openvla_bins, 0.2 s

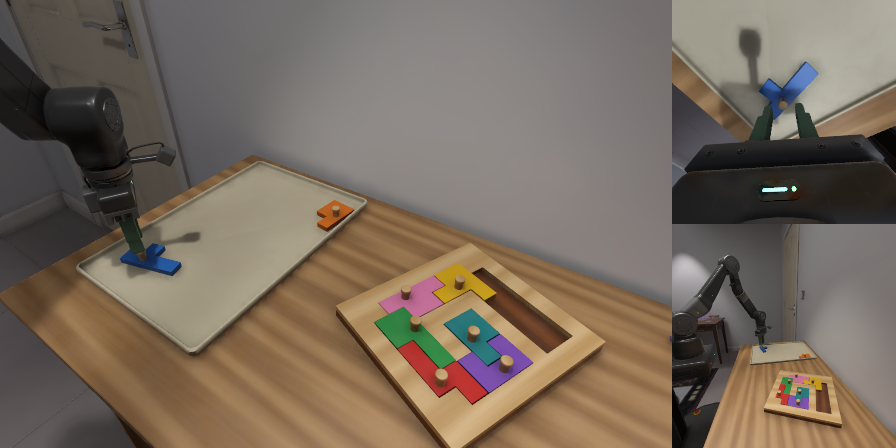R -345 26 727, 2 80 60, 43 53 -73, 32. Base. Camera 513, -2 -80 -60

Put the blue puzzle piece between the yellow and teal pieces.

129 137 134 128 128 128 74 128 128 128
